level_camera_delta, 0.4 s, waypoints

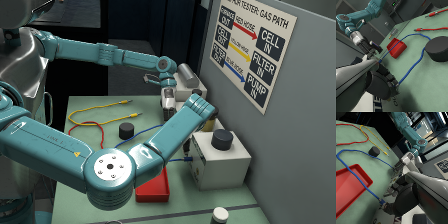R 114 542 707, 15 99 2, -14 0 99, 30, tips 15 24 124, 21 69 125, 4 69 125. L 65 597 920, 11 99 -4, -16 6 98, 7, tips 15 -34 125, 21 -56 126, 4 -57 125. Base. Camera 656, 6 51 86, 99 -11 0

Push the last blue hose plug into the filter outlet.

R500500500500500500501t500500500i500500500m500500500 L510502503500500500493t501483494i499513495m500506498 B500500500
